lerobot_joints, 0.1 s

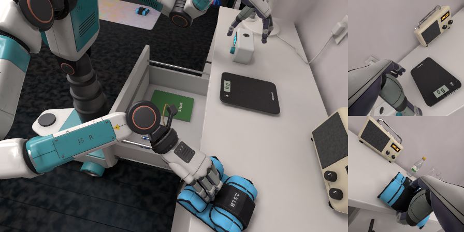R joints 20 67 -19 122 16 -67 66, 554 -391 258, 36 -14 -92, 86 -34 38, 58, tips 16 18 122, 21 91 122, 4 91 123, -13 92 120, -27 90 104. L joints 73 9 -31 97 23 -115 35, 622 55 419, 0 0 -100, -100 0 0, 93, tips 15 10 122, 21 -103 119, 4 -105 123, -13 -106 119, -28 -101 98. Torso joints 280. Camera 471 -587 738, -4 61 -79, 97 20 11
{"right_j1.pos": 20.3, "right_j2.pos": 67.5, "right_j3.pos": -18.6, "right_j4.pos": 122.1, "right_j5.pos": 15.8, "right_j6.pos": -67.2, "right_j7.pos": 66.3, "right_grip.pos": 63, "right_thumb_x.pos": 15.5, "right_thumb_y.pos": 18.1, "right_thumb_z.pos": 121.6, "right_index_x.pos": 20.6, "right_index_y.pos": 91.4, "right_index_z.pos": 122.1, "right_middle_x.pos": 4.0, "right_middle_y.pos": 91.3, "right_middle_z.pos": 122.6, "right_ring_x.pos": -12.6, "right_ring_y.pos": 92.0, "right_ring_z.pos": 120.4, "right_little_x.pos": -27.5, "right_little_y.pos": 89.8, "right_little_z.pos": 104.0, "left_j1.pos": 72.6, "left_j2.pos": 9.0, "left_j3.pos": -31.3, "left_j4.pos": 96.6, "left_j5.pos": 23.2, "left_j6.pos": -114.8, "left_j7.pos": 35.5, "left_grip.pos": 100, "left_thumb_x.pos": 15.0, "left_thumb_y.pos": 9.7, "left_thumb_z.pos": 122.0, "left_index_x.pos": 21.3, "left_index_y.pos": -103.4, "left_index_z.pos": 119.1, "left_middle_x.pos": 4.0, "left_middle_y.pos": -104.9, "left_middle_z.pos": 122.9, "left_ring_x.pos": -12.6, "left_ring_y.pos": -105.6, "left_ring_z.pos": 119.4, "left_little_x.pos": -28.4, "left_little_y.pos": -101.5, "left_little_z.pos": 98.4, "t1.pos": 280.0}

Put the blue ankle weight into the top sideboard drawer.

{"right_j1.pos": 21.0, "right_j2.pos": 67.4, "right_j3.pos": -18.7, "right_j4.pos": 121.7, "right_j5.pos": 16.8, "right_j6.pos": -67.7, "right_j7.pos": 65.7, "right_grip.pos": 45, "right_thumb_x.pos": 18.3, "right_thumb_y.pos": 48.8, "right_thumb_z.pos": 111.6, "right_index_x.pos": 20.4, "right_index_y.pos": 74.7, "right_index_z.pos": 123.0, "right_middle_x.pos": 3.8, "right_middle_y.pos": 78.6, "right_middle_z.pos": 121.3, "right_ring_x.pos": -12.6, "right_ring_y.pos": 90.4, "right_ring_z.pos": 120.6, "right_little_x.pos": -27.5, "right_little_y.pos": 88.9, "right_little_z.pos": 104.6, "left_j1.pos": 72.5, "left_j2.pos": 9.0, "left_j3.pos": -31.3, "left_j4.pos": 96.6, "left_j5.pos": 23.2, "left_j6.pos": -114.8, "left_j7.pos": 35.5, "left_grip.pos": 100, "left_thumb_x.pos": 15.0, "left_thumb_y.pos": 9.7, "left_thumb_z.pos": 122.0, "left_index_x.pos": 21.3, "left_index_y.pos": -103.4, "left_index_z.pos": 119.1, "left_middle_x.pos": 4.0, "left_middle_y.pos": -104.9, "left_middle_z.pos": 122.9, "left_ring_x.pos": -12.6, "left_ring_y.pos": -105.6, "left_ring_z.pos": 119.4, "left_little_x.pos": -28.4, "left_little_y.pos": -101.5, "left_little_z.pos": 98.4, "t1.pos": 279.9}
